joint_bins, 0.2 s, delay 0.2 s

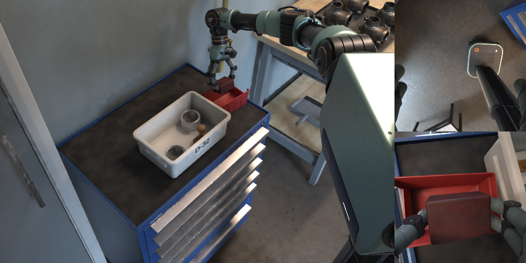R joints -5 70 49 -86 94 100, 281 -655 113, -9 44 -89, 80 56 19, 65, tips 0 -43 145, 12 39 146, -12 39 146. L joints 13 121 139 -59 77 -49, 315 324 410, 0 0 -100, 0 -100 0, 126, tips 0 75 145, 12 -74 147, -12 -74 147. Torso joints 944. Camera 412 385 1009, -2 -67 -75, -100 3 1

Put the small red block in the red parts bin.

93 136 148 146 82 129 100 128 128 128 128 128 128 128 128 128 127 129 128 128 127 127 255 128 128 128 128 128 128 128 128 128 128
